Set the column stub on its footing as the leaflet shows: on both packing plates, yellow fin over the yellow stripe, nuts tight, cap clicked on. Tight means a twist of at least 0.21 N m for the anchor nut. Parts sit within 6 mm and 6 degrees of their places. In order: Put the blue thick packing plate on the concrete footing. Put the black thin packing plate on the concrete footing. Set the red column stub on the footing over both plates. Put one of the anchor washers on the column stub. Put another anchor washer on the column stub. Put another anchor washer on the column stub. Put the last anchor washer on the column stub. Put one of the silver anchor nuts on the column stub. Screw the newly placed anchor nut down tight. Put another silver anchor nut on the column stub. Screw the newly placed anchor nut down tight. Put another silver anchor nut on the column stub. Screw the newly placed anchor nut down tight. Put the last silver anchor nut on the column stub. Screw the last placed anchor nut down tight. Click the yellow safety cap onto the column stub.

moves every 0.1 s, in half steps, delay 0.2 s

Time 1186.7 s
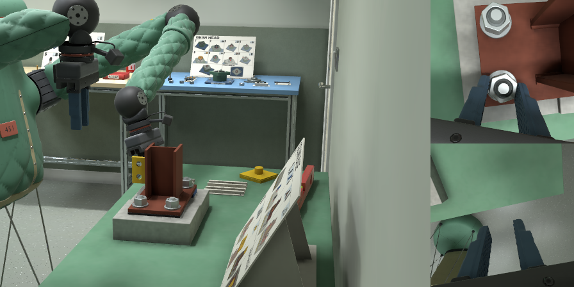C514 R434569555501600500486500401028e319561531 L463629659534593483456500410031e469531783

L499498503500500500496
hold
hold
hold
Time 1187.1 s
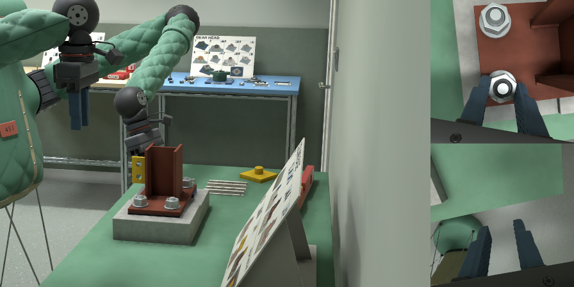C514 R434569555501600500486500401028e319561531 L463629659534592483456500410029e469531783

L499498503500516500500
L499498503500534500500
L499498503500540500500
L499498503500540500500e509520522
L499498503500540500500
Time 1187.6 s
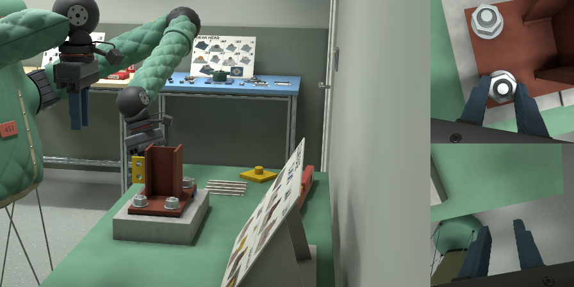C514 R434569555501600500486500401028e319561531 L463629659531592478442499418029e470532786

L499498503500540500500
L499498503500540500500
L499498503500540500500
L499498503500540500500e509524518
